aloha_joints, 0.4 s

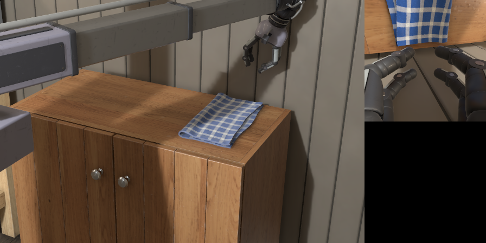R joints -69 310 303 22 -95 -114, 340 1035 950, -38 5 -92, -92 -9 38, 27, tips 18 -21 147, 18 21 146, -18 21 146, -18 -21 146. Torso joints 847. Camera 922 -651 1568, -40 81 -42, 89 45 1
[-1.212, 0.310, 0.303, 0.387, -1.659, -1.992, 0.21, 0.018, -0.021, 0.147, 0.018, 0.021, 0.146, -0.018, 0.021, 0.146, -0.018, -0.021, 0.146, 0.847]

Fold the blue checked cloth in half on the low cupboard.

[-1.213, 0.309, 0.303, 0.383, -1.658, -1.991, 0.22, 0.018, -0.022, 0.147, 0.018, 0.021, 0.146, -0.018, 0.021, 0.146, -0.018, -0.021, 0.146, 0.852]
